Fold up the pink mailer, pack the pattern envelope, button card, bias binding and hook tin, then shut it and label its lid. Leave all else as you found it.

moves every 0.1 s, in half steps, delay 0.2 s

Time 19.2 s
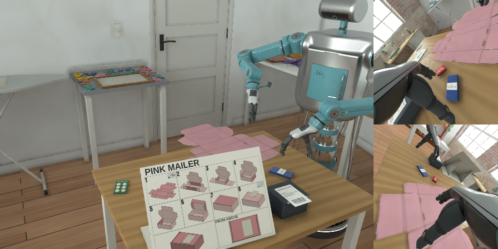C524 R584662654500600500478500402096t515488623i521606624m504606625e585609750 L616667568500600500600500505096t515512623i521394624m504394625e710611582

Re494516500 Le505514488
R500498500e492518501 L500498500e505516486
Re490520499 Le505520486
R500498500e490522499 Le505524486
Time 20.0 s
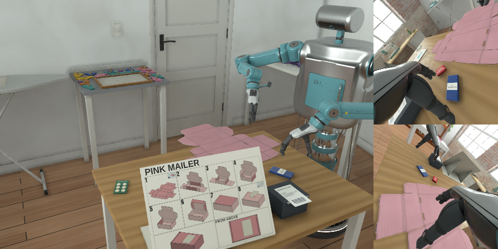C524 R584662654500600500478500402096t515488623i521606624m504606625e582617750 L616667568500600500600500506096t515512623i521394624m504394625e711619577

Re486530495 L500498500e501528482
Re486530493 Le499528482
Re486528493 Le497528482
Re485528491 Le497528484
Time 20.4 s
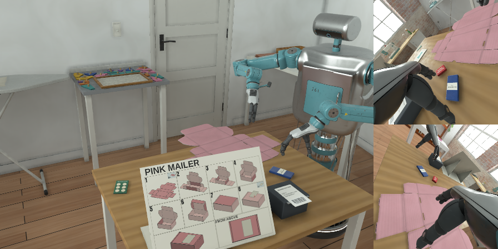C524 R584662654500600500478500402096t515488623i521606624m504606625e579623749 L616667568500600500600500506096t515512623i521394624m504394625e711625573

Re485528491 Le497526484
Re485528489 L500500500e495526484
Re485528489 Le495528484
Re485528489 Le493528484
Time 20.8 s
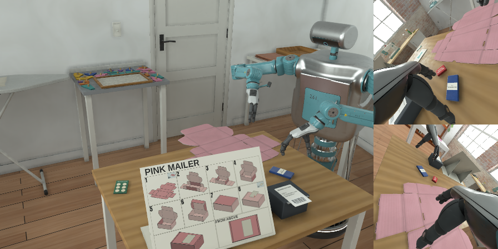C524 R584662654500600500478500402096t515488623i521606624m504606625e576629748 L616667568500600500600500506096t515512623i521394624m504394625e711631569

Re485528487 Le493526484
Re487524489 Le493522486
R500502500e489520491 L500502500e495518488
Re491516491 Le495516490
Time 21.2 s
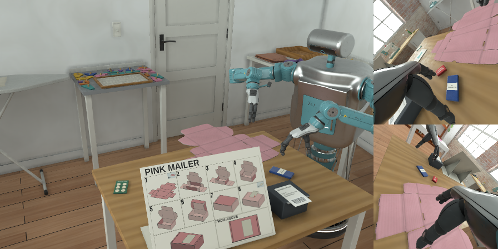C524 R584662654500600500478500402096t515488623i521606624m504606625e573635745 L616667568500600500600500506096t515512623i521394624m504394625e710637566

Re491514491 Le495516492
hold
R500502500e496510494 L500502500e496508496
L500502500e498508496
